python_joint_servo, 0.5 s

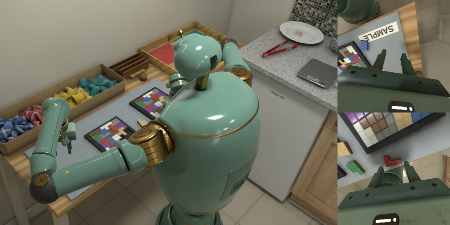R joints 90 54 -110 135 -139 89 69, 325 -203 49, 0 1 -100, -17 -98 -1, 56. L joints 67 70 -55 120 126 -123 -123, 411 338 162, 0 0 -100, 53 85 0, 41. Torso joints 303. Base. Camera -439 812 1215, 46 -59 -67, -73 -67 9
right.servo_j([1.579, 0.935, -1.926, 2.360, -2.426, 1.551, 1.212])
right.gripper.move(0.056)
left.servo_j([1.169, 1.215, -0.966, 2.096, 2.197, -2.148, -2.143])
left.gripper.move(0.041)
torso.move(0.303)
base.move(0.000, 0.000, 0.000)

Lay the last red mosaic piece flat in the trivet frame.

right.servo_j([1.543, 0.924, -1.939, 2.328, -2.453, 1.522, 1.209])
